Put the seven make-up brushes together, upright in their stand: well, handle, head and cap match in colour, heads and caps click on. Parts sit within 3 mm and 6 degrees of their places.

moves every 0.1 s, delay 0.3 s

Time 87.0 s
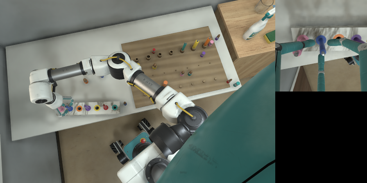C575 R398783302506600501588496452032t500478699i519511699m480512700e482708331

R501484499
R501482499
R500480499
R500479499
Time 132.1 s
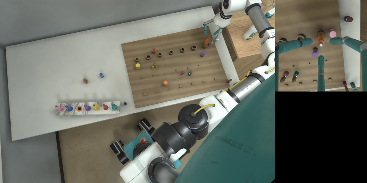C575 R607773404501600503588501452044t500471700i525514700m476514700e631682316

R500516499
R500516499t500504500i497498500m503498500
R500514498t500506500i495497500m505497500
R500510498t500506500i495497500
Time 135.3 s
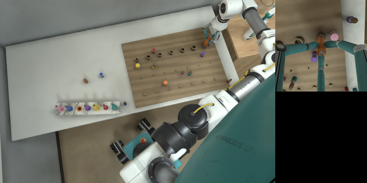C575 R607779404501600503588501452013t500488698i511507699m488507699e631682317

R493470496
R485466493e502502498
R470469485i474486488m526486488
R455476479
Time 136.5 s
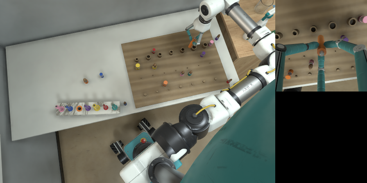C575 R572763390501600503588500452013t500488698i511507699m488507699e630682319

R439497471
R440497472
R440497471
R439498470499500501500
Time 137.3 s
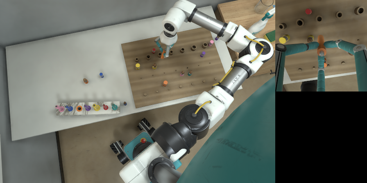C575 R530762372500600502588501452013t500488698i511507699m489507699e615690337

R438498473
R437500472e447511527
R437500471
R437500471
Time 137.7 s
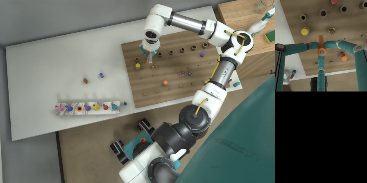C575 R508762364500600502588501452013t500488698i511507699m489507699e599694348

R437499471
R437498471
R437498471i473487487m527486487
R438498472
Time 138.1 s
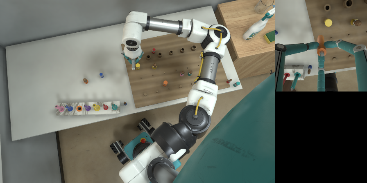C575 R487762355501600502588501452013t500488698i511507699m489507699e578698357

R440498473e438502504
R441498473
R440498473
R440498472
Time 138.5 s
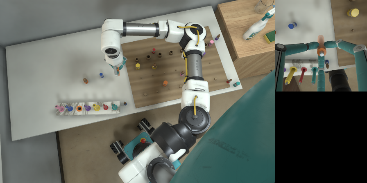C575 R465762347501600502588500452013t500488698i511507699m489507699e554700361

R439498472
R439499471t500517494i472486487m528486487
R440499469501500501500
R442499465
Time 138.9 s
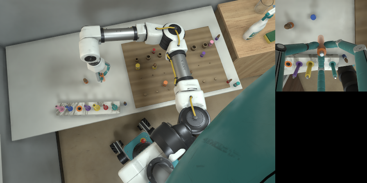C575 R444762338501600502588500452013t500488698i511507699m489507699e532700359

R448500460
R454501454t500516494i473487487m527486487
R465503447
R474504443
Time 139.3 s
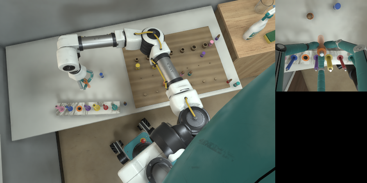C575 R424762328501600502588500452012t500488698i511507699m489507699e511700353

R484509446
R490514454
R495518469
R497519482
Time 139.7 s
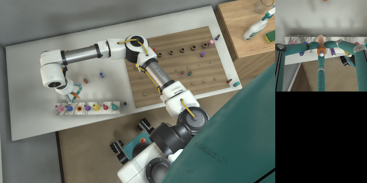C575 R413764310500600503588501452013t500488698i511507699m489507699e497701345

R499513492i472487487m528486487
R500506497
hold
hold
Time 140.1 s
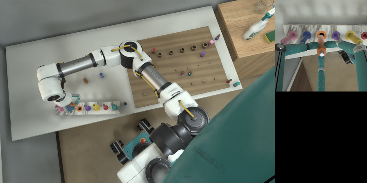C575 R411770302500600503588501452013t500488698i511507699m489507699e493704342

hold
hold
hold
R501500498
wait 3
R499501499500500498500
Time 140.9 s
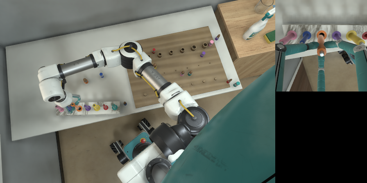C575 R411771302500600502588501452013t500488698i511507699m489507699e494705342

R499502500
R498505500499500497500
R499507501499500497500
R499508500
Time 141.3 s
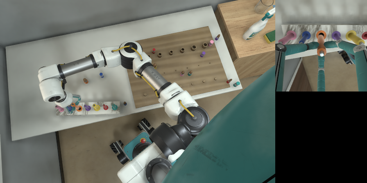C575 R411771302501600502588500452013t500488698i511507699m489507699e493705342

R500508499
R500507498
R500505499
hold
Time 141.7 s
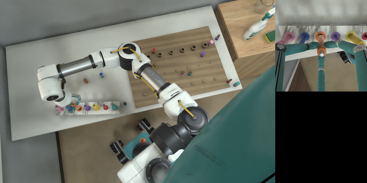C575 R411774303504600501588497452013t500488698i511507699m489507699e492706341

hold
Rt500515495m529487486
hold
hold
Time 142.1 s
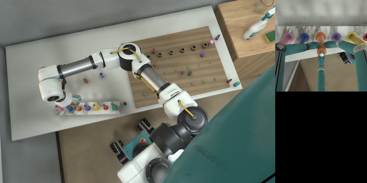C575 R411776303504600501588497452013t500488698i511507699m489507699e492707341

R500500498
R501500498
R501501498m527486487
R500502498
R499503498
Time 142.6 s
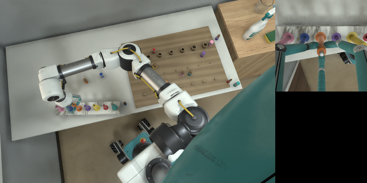C575 R411776303504600501588497452013t500488698i511507699m489508699e492707341

R499504498
R500505498
R500506499
R500506499
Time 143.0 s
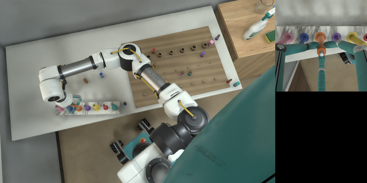C575 R411777303504600501588497452013t500488698i511507699m489508699e492708341

R500507499
R500508499m527485487
R500508499
R500507499
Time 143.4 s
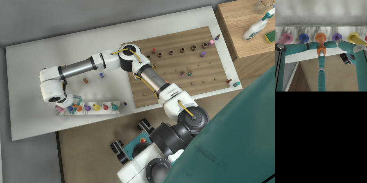C575 R411779303504600501588497452013t500488698i511507699m489508699e493709340

R500506499
R500505499
R500504499
hold
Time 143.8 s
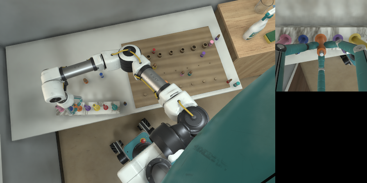C575 R411782303504600501588497452013t500488698i511507699m489507699e493710340

hold
hold
Rt500511497i479490491m520489491
Rt500504499i493497498m507496498
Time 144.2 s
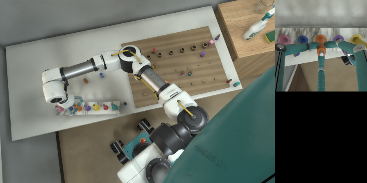C575 R411784303504600501588497452013t500488698i511507699m489507699e493711340

Rt500499500i501500500m500501500
Ri501501500m499501500
Rt500498500i501501500m499501500
Rt500498500i501501500m499501500
Rt500494500i505503500m495503500
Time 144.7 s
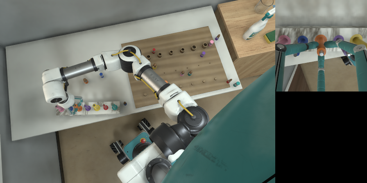C575 R411784303504600501588497452016t500487699i513508699m487508699e493711340

Rt500492500i507504500m493504500
Rt500493501i507503500
Rt500495501
Rm498500500
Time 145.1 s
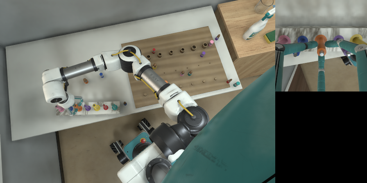C575 R411784303504600501588497452024t500482699i516510699m484510699e493711340

R500497498
R500494498
R499490498
R499487499
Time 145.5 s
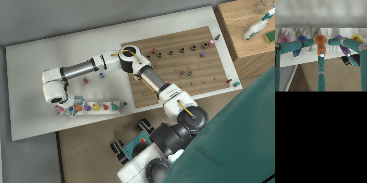C575 R411783303504600501588497452036t500476700i521512699m479512699e493711340

R499484499
R500482499
R501480498
R501480498
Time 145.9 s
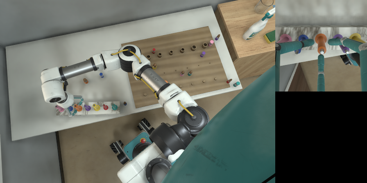C575 R411780303504600501588497452036t500475700i521512699m478512699e493709340

R501485498
R500491499
hold
hold
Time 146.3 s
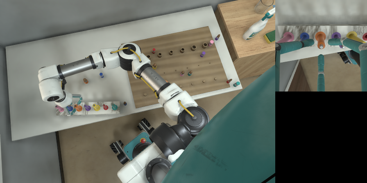C575 R411774303504600501588497452036t500475700i521512699m478512699e492706341

hold
R500492499
R501485502
R501478511
R503477522
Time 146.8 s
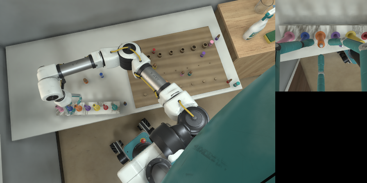C575 R411773303504600501588497452036t500475700i521512699m478512699e492705341

R504482537500500501500
R506489550t500497500i503502500m498502500
R507495558501500501500t500495500i504503500m496503500
R507498561501500501500
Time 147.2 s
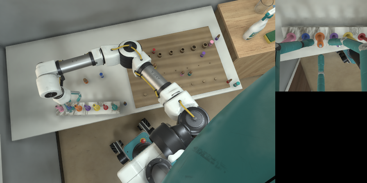C575 R412766307504600501588497452036t500475700i521512699m478512699e495701344

R507503560m498501500
R507510559501500501500
R506524551
R506536540501500501500
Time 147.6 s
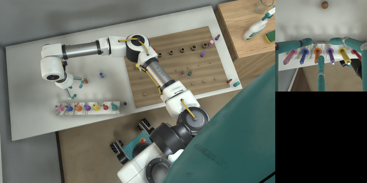C575 R415765327503600502588499452046t500471700i525515699m475515699e503699349

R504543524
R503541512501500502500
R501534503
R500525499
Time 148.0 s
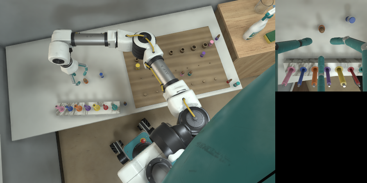C575 R417773344502600502588499452046t500471700i525515699m475515699e509703352

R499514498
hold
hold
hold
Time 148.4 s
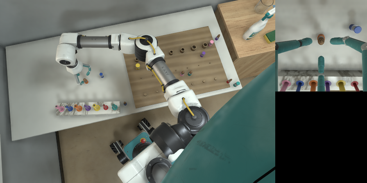C575 R418785347500600502588501452046t500471700i525515699m475515699e510708351

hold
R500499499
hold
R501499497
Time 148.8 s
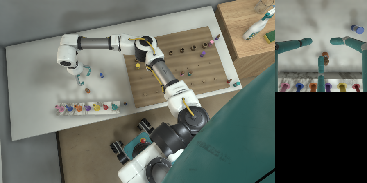C575 R417786346500600503588501452046t500471700i525515699m475515699e510708351

R502499492
R503499486
R505498479500500499500
R506498475
